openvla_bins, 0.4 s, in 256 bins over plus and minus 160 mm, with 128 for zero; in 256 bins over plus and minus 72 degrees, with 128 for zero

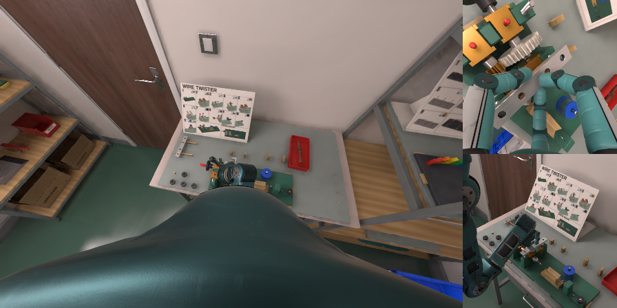R 3 74 753, 10 -6 99, 94 -33 -12, 16, tips 0 -21 152, 7 4 147, -17 10 152. Base. Camera 824, 0 -50 -87

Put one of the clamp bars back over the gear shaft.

128 128 130 128 128 128 1 128 128 128 128 128 128 128 128 128 128 128 128
